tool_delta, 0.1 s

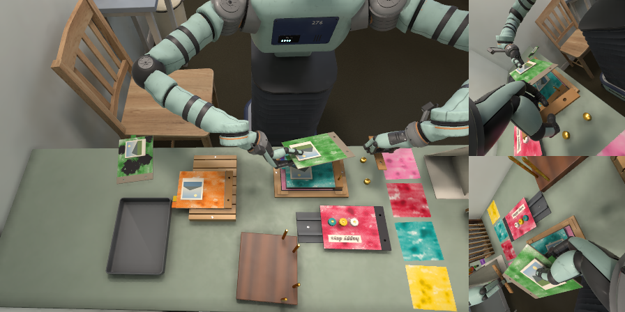R 140 743 369, 99 5 13, -1 94 -34, 2, tips 13 30 104, 21 44 106, 5 45 105. L 363 766 385, 0 100 0, 100 0 -2, 9, tips 14 -23 91, 15 -53 92, 5 -37 55. Base. Camera 883, -5 89 45, 100 5 0

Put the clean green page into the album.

R499512503507499525499t502513495i498493497m499496498 L500500500500500500491t500497499i501505498m500500500 B500500500
